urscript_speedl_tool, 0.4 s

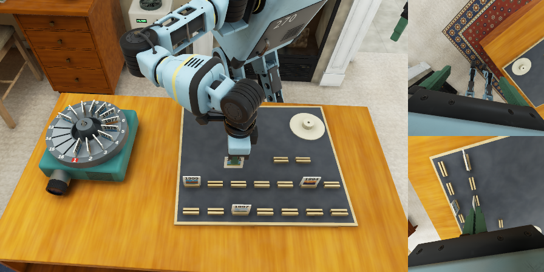R 79 664 434, 0 100 -1, 1 1 100, 2. L 605 534 801, 0 100 0, -83 0 -56, 110. Base. Camera 818, 0 80 60, 100 0 0

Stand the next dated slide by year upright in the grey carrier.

speedl(in_tool([0.182, 0.054, -0.039, -0.01, 0.01, 0.02]), a=5) # right
rq_move(255) # right
speedl(in_tool([0.000, 0.000, 0.000, 0.00, 0.00, 0.00]), a=5) # left
rq_move(0) # left
set_base([0.000, 0.000, 0.000])
